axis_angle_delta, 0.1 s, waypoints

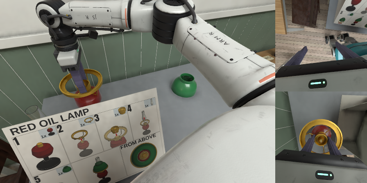R 572 -105 1000, 0 0 -100, -92 40 0, 53. L 210 307 1133, 0 0 -100, 0 -100 0, 128. Base. Head -37 45. Camera 135 -49 1352, 57 -42 -71, -60 -80 0

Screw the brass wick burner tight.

right position: 0.1 0.0 0.0; rotation: 0.00 0.00 -1.00 27.4; gripper: 4.3
left position: 0.1 0.0 0.0
base: 0.0 0.0 -0.1
